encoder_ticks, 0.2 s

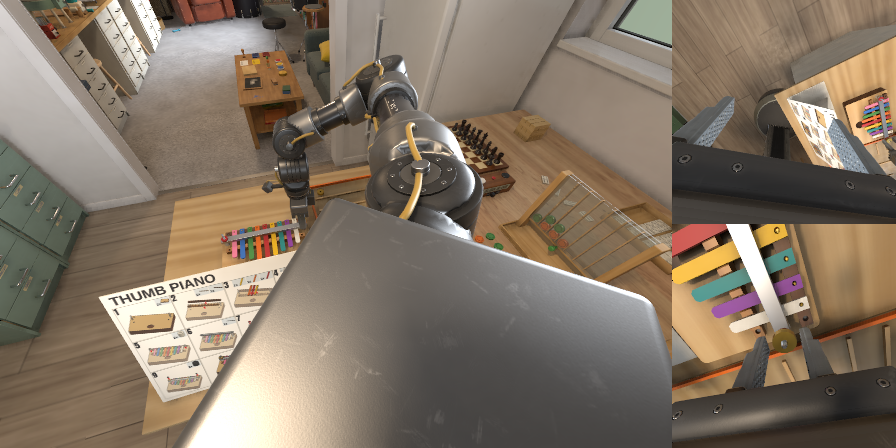R joints 76 72 -103 107 -66 -11 -88, 386 -493 870, 0 0 -100, 52 -86 0, 37. L joints 127 -11 -143 43 -84 67 129, 624 108 1280, 0 0 -100, 0 -100 0, 110. Torso joints 810. Head -66 52. Camera 81 -69 1499, 25 -56 -79, -91 -41 0
2910,2867,881,3261,1297,1919,1041,37,3498,1922,420,2536,1097,2814,3513,110,810,1296,2639

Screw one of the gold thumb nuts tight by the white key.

2912,2865,872,3259,1303,1918,728,37,3495,1925,432,2538,1092,2802,3513,110,812,1298,2639
